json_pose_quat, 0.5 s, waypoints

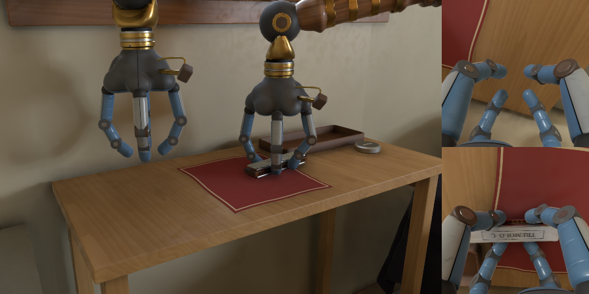R 467 206 783, 0 0 -100, 32 95 0, 48, tips 0 -34 180, 35 -1 180, -1 34 180, -35 2 180. L 422 478 845, 0 0 -100, -100 3 0, 44, tips 0 32 179, 32 0 179, 0 -31 179, -32 0 179. Base. Camera -301 459 1059, 94 -16 -29, -17 -98 -1
{"right": {"position": [0.467, 0.206, 0.783], "rotation": [0.001, 0.161, 0.987, 0.001], "gripper": 0.048, "thumb": [0.000, -0.034, 0.180], "index": [0.035, -0.001, 0.180], "middle": [-0.001, 0.034, 0.180], "ring": [-0.035, 0.002, 0.180]}, "left": {"position": [0.422, 0.478, 0.845], "rotation": [0.001, -0.697, 0.717, -0.001], "gripper": 0.044, "thumb": [0.000, 0.032, 0.179], "index": [0.032, 0.000, 0.179], "middle": [0.000, -0.031, 0.179], "ring": [-0.032, 0.000, 0.179]}, "base": [0.000, 0.000, 0.000]}

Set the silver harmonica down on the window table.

{"right": {"position": [0.464, 0.216, 0.796], "rotation": [0.000, 0.174, 0.985, 0.000], "gripper": 0.030, "thumb": [0.000, -0.025, 0.174], "index": [0.023, 0.001, 0.172], "middle": [0.001, 0.019, 0.172], "ring": [-0.021, -0.002, 0.173]}, "left": {"gripper": 0.045, "middle": [0.000, -0.032, 0.179]}}
